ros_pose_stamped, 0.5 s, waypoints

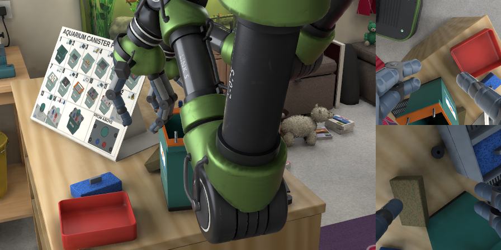R 619 -376 135, -28 -8 -96, -92 -26 30, 81, tips 0 -50 145, 12 48 147, -12 49 147. L 432 -1 291, 0 0 -100, 98 21 0, 40, tips 0 30 146, 12 -28 146, -12 -28 147. Base. Camera -134 695 672, 51 -76 -40, -83 -55 -2
right_pose: {position: {x: 0.6185, y: -0.3764, z: 0.1354}, orientation: {x: 0.789, y: -0.596, z: -0.090, w: 0.119}}
right_gripper: {position: 0.0812}
right_thumb: {thumb_x: 0.0000, thumb_y: -0.0497, thumb_z: 0.1454}
right_index: {index_x: 0.0115, index_y: 0.0484, index_z: 0.1467}
right_middle: {middle_x: -0.0115, middle_y: 0.0488, middle_z: 0.1466}
left_pose: {position: {x: 0.4320, y: -0.0010, z: 0.2906}, orientation: {x: 0.627, y: 0.779, z: 0.003, w: 0.001}}
left_gripper: {position: 0.0401}
left_thumb: {thumb_x: 0.0000, thumb_y: 0.0295, thumb_z: 0.1458}
left_index: {index_x: 0.0115, index_y: -0.0276, index_z: 0.1465}
left_middle: {middle_x: -0.0115, middle_y: -0.0277, middle_z: 0.1466}
base: {forward: 0.0000, left: 0.0000, turn_left: 0.000}

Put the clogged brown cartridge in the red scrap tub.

right_pose: {position: {x: 0.6401, y: -0.3386, z: 0.0355}, orientation: {x: 0.789, y: -0.596, z: -0.086, w: 0.118}}
right_gripper: {position: 0.0813}
right_thumb: {thumb_x: 0.0000, thumb_y: -0.0494, thumb_z: 0.1454}
right_index: {index_x: 0.0115, index_y: 0.0482, index_z: 0.1469}
right_middle: {middle_x: -0.0115, middle_y: 0.0494, middle_z: 0.1469}
left_pose: {position: {x: 0.4321, y: -0.0010, z: 0.2906}, orientation: {x: 0.627, y: 0.779, z: 0.002, w: 0.000}}
left_gripper: {position: 0.0407}
left_thumb: {thumb_x: 0.0000, thumb_y: 0.0299, thumb_z: 0.1456}
left_index: {index_x: 0.0115, index_y: -0.0284, index_z: 0.1465}
left_middle: {middle_x: -0.0115, middle_y: -0.0282, middle_z: 0.1466}
base: {forward: 0.0000, left: -0.0002, turn_left: 0.000}
